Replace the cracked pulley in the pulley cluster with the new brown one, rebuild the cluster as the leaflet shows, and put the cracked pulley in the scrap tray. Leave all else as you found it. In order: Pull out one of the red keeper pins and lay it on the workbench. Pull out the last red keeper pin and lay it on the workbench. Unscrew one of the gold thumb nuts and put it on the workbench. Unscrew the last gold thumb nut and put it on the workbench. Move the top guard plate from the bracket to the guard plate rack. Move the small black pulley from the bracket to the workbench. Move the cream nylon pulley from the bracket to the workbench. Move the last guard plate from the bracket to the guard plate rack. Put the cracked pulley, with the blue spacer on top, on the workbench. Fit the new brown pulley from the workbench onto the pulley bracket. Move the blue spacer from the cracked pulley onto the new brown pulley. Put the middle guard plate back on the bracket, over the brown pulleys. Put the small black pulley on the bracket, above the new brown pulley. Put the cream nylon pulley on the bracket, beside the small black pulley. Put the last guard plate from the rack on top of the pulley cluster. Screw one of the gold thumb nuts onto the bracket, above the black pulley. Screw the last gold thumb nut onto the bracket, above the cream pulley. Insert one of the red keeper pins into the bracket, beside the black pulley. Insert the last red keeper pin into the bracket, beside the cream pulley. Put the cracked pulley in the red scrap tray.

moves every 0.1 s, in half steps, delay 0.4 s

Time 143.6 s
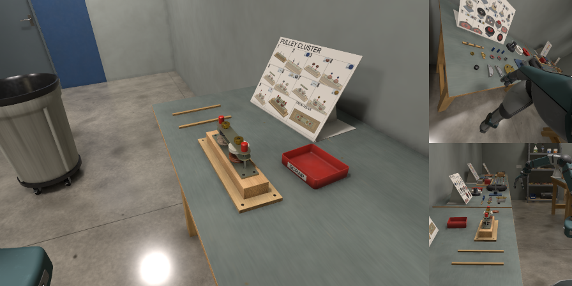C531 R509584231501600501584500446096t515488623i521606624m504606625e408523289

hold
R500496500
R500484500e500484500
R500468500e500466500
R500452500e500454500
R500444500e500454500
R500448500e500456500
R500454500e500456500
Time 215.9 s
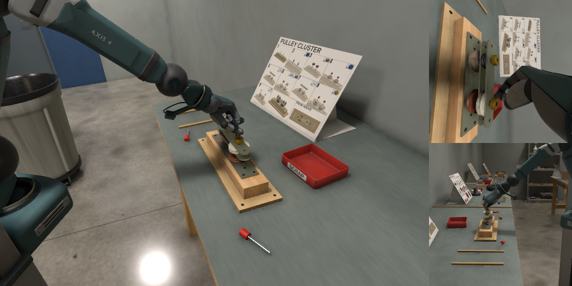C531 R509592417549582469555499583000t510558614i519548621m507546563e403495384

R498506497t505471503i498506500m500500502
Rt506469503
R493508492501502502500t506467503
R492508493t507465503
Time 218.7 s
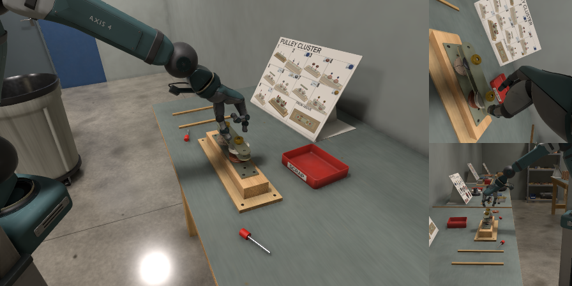C531 R508587412516596477580501560026t515518625i515575625m506543574e403495382

R501502497513520507500
R501502497513520507500
R501502497512518505500
R501502497512518505500
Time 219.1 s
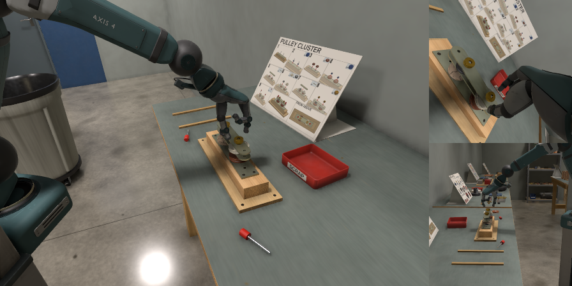C531 R509587412509598484587501550026t515518625i515575625m506543574e404495382

R501500497511516503500
R501500497511516503500
R501500497511514503500
R501500497508512502500
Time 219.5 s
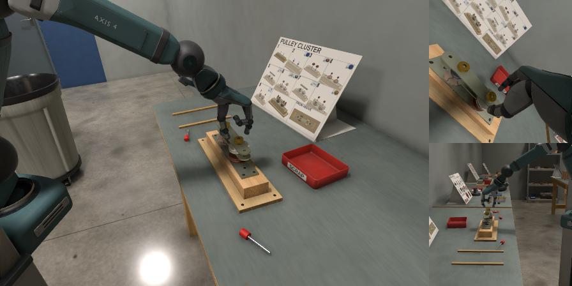C531 R508588412503600492593501537026t515518625i515575625m506543574e405496382

hold
R500500500
R500500500500500500500
hold
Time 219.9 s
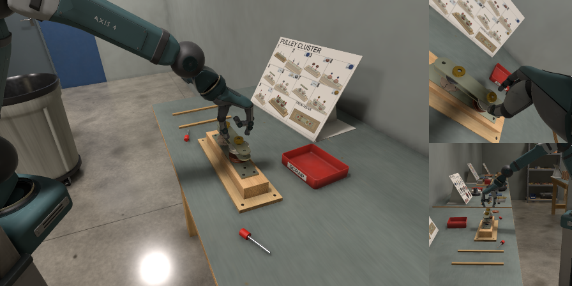C531 R508588412500600499596501526026t515518625i515575625m506543574e405496382

R501502502t500504499i500499500
R503506505t500511498i500492499m500500499
R507510508t500504499i500499500m500500501
R506514506t501511498i501490498m500500499
R505518504t500496501i500501501m500500501
R501518502
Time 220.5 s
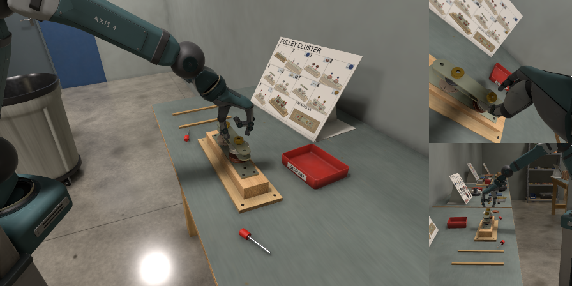C531 R509588412499600500597501525024t515520624i515575625m506543574e405496382

R500516500500500500500i499504501
hold
hold
hold
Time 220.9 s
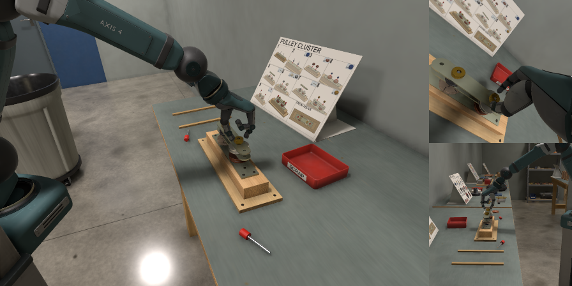C531 R510591413499600500597501525015t516526624i516569625m506543574e407497382

Rt500506500i500495500
hold
Rt500506500i500495500
Rt500505500i500495500
Rt500500499i500495500
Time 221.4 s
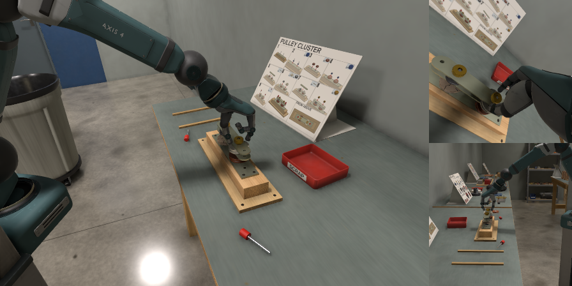C531 R510592413499600500597501525021t515522625i515572625m506543574e408497383

Rt500499500i500494500
Rt500503499i500497499
Rt501508499i501494498m500500498
R498500501t501510498i501492497m500500497
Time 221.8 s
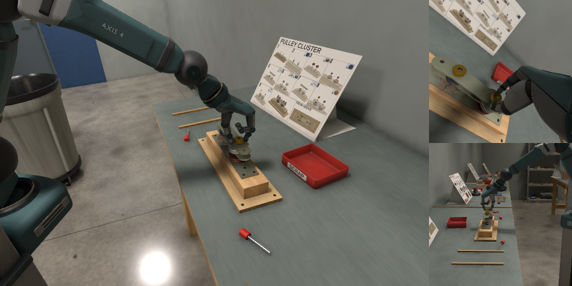C531 R510592413499600500597501525012t515527625i515566626m506543574e408497383

Rm500500497
Rm500500497
Rt501509498m500500497
Rm500500497
Rm500500497
hold
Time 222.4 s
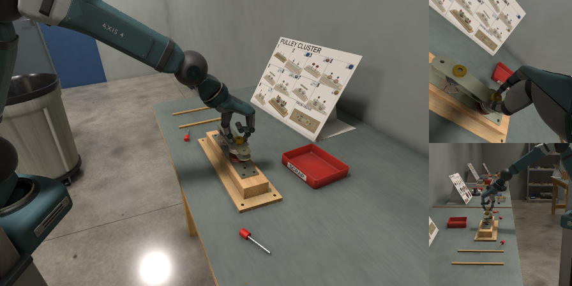C531 R510592413499600500597501525010t515528624i515564625m506543571e408497383

Rm500500497
hold
Rm500500497
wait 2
Rm500501499
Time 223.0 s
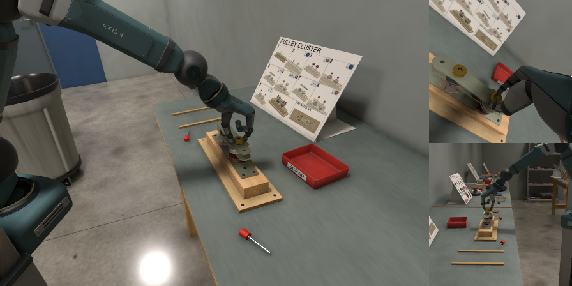C531 R510592413499600500597501525010t515528624i515564625m506544567e408497383

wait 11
Rt501506499i501494499m500500501
Rt500497500i500503500m500500502
Rt500495500i500505500m500500503
Rm500500503
hold
Rm500500502
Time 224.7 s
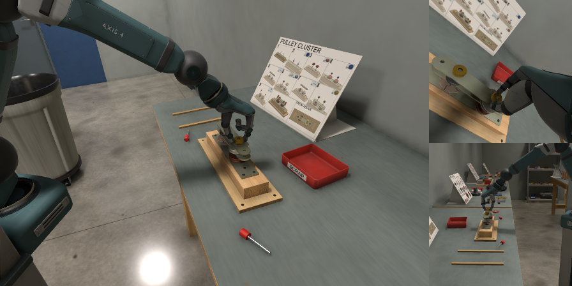C531 R510592413499600500597501525011t515528625i515564625m506544564e408497383

hold
Rt500503500i500496500m500500502
Rt501509499i501491499
Rt501513498i501487498
Rt498511498i501489498m500500501
Ri502490498
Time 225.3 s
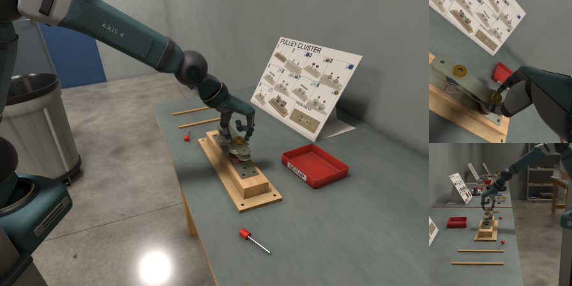C531 R510592413499600500597501525018t515524624i515569625m506544568e408497383

Rt497510498i503490497
Rt496511498i504490497
Rt496512498i505489497
Rt496513498i505489497
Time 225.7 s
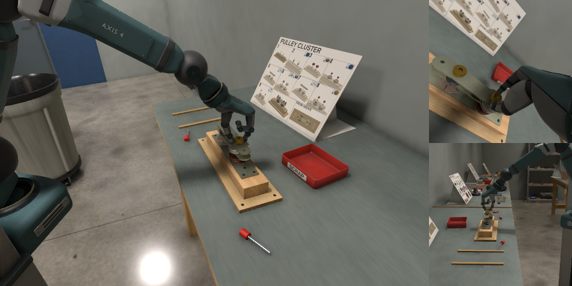C531 R510592413499600500597501525011t515528624i515564625m506544569e408497383

Rt497513498i504488497m500500501
Rt498513498i502488497
Rt499513498i500488497
Rt496503500i502497500
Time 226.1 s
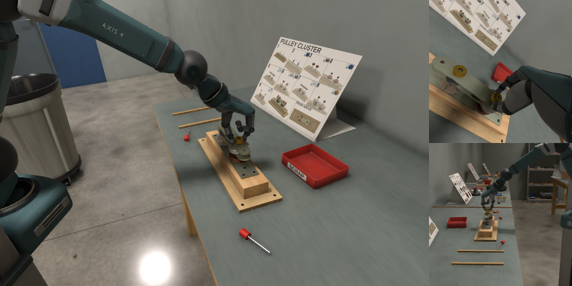C531 R510592414499600500597501525010t510529625i520563625m506544569e408497383

Rt496500500i504500500
Rt495499500i504502500
Rt499497500i501504500
Rt505494500i495507500
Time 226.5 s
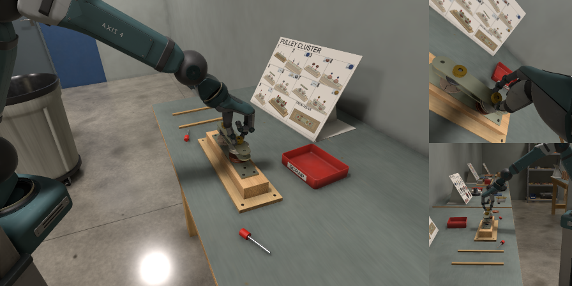C531 R509592413499600500597501525004t503533625i527559625m506544570e408497383

Rt512492500i488508500
Rt514493500i486506500
Rt511497499i490501499
Rt506504499i495494499
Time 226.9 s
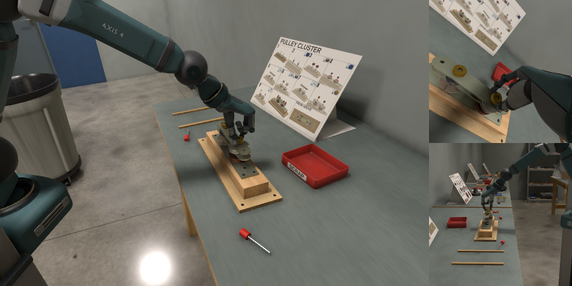C531 R510592413499600500597501525005t498532625i531561626m506544570e408497383

Rt503510498i500489498
Rt501512498i501488498
Rt499510498i502490498
Rt498510498
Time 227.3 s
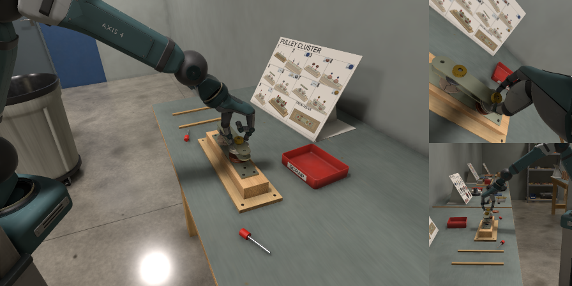C531 R510592413499600500597501525016t514525624i516568625m506544570e408497383

Rt497510498i504490497
Rt496511498i504489497
Rt496512498i505489497
Rt497513498i504488497
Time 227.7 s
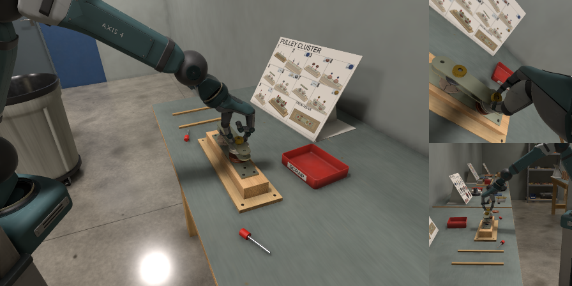C531 R510592413499600500597501525011t514528624i516564625m506544570e408497383

Rt498513498i503488497
Rt499513498i501488497
Rt501513499i500488497
Rt496501500i504499500
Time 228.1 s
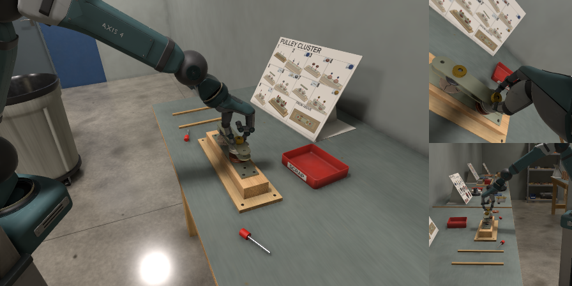C531 R510592413499600500597501525009t509530624i521563625m506544570e408497383

Rt495499500i505502500
Rt497497500i503504500
Rt502494500i497506500
Rt510492500i491507500
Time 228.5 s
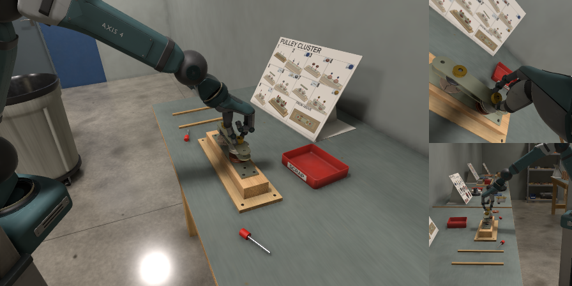C531 R509592413499600500597501525003t502534624i527559625m506544570e408497383

Rt514492500i486507500
Rt513496500i488503500
Rt508502499i493498499
Rt504509499i498491499
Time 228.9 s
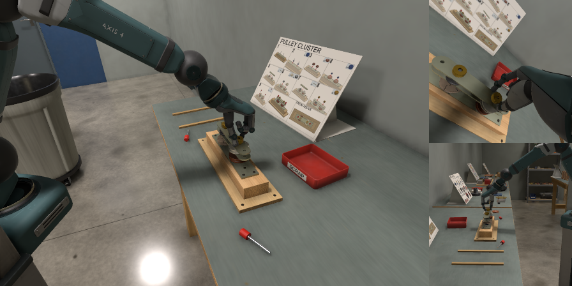C531 R510592413499600500597501525007t499531625i531562625m506544570e408497383

Rt501512498i500488498
Rt498510498i501489498
Rt498510498i502490498
Rt497510498i503490497
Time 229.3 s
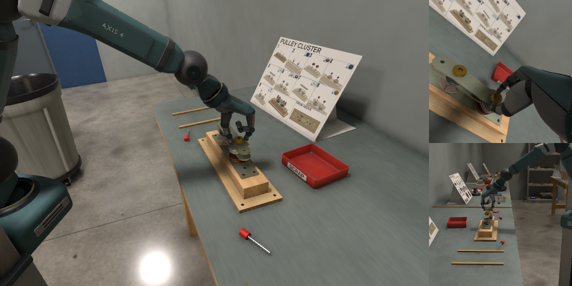C531 R510592413499600500597501525015t514525625i516567625m506544570e408497383

Rt497511498i505489497
Rt496512498i505489497
Rt497513498i505488497
Rt497513498i503488497
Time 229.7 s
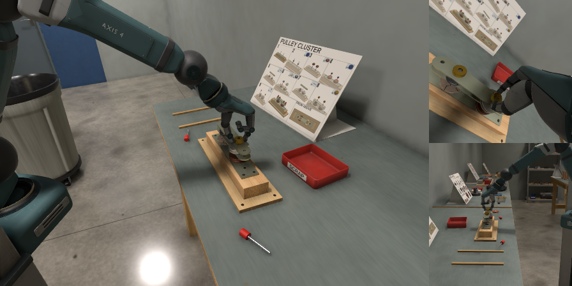C531 R510592413499600500597500525011t514528625i515564625m506544570e408497383

Rt499513498i502488497
Rt500513498i500488497
Rt497502500i503498500
Rt495499500i504501500
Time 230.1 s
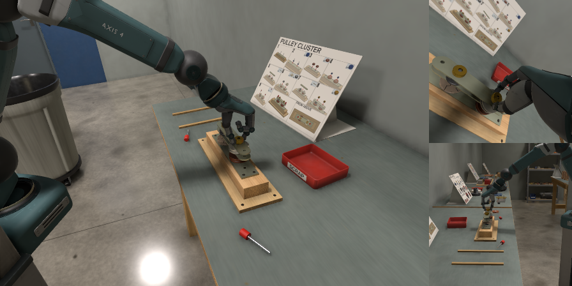C531 R510592413499600500597501525008t508530625i523562625m506544570e408497383

Ri504503500
Rt500496500i500505500
Rt507493500i494507500
Rt513492500i487507500
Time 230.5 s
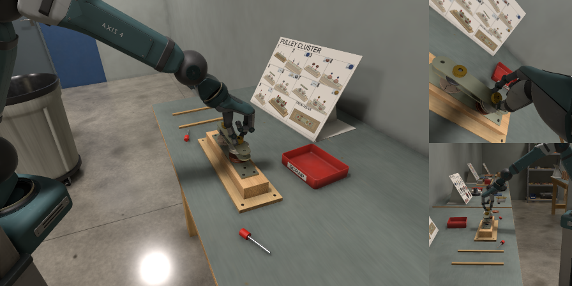C531 R509592413499600500597501525002t502534624i528558625m506544570e408497383

Rt514494500i486505500
Rt510499499i491500499
Rt505506499i496494499
Rt502511498i500489498
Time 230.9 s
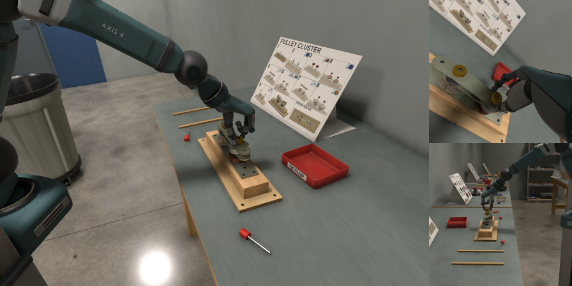C531 R510592413499600500597501525009t501530625i529563625m506544570e408497383

Rt499511498i501488498
Rt498510498
Rt498510498i503490497
Rt497511498i504490497
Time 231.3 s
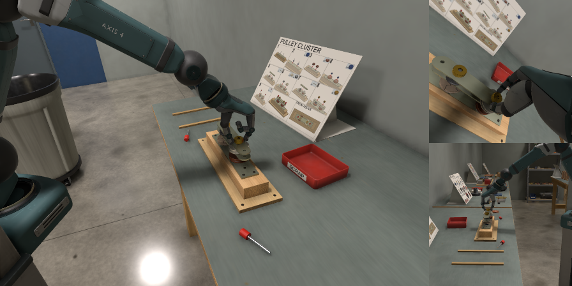C531 R510592413499600500597501525013t515527624i516565625m506544570e408497383

Rt497512498i505489497
Rt496513498i504489497
Rt497513498i504488497
Rt497514498i502487497
